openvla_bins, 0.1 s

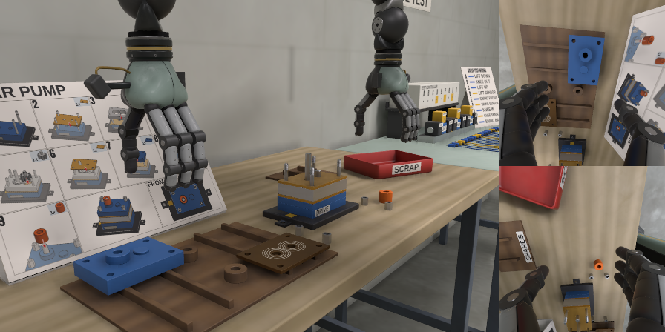R 308 -79 1031, 0 98 21, 74 14 -65, 103, tips 0 -61 145, 23 59 147, 0 59 147, -23 59 147. L -130 4 622, 1 98 21, -75 -14 65, 102, tips 0 61 145, 23 -59 147, 0 -59 146, -23 -59 146. Base. Camera 287, -1 -98 -21

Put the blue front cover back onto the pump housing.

128 128 128 128 128 128 209 128 128 128 128 128 128 128 128 128 128 128 128 121 139 123 128 129 128 208 128 128 128 128 128 128 128 128 128 128 128 128 128 128 128
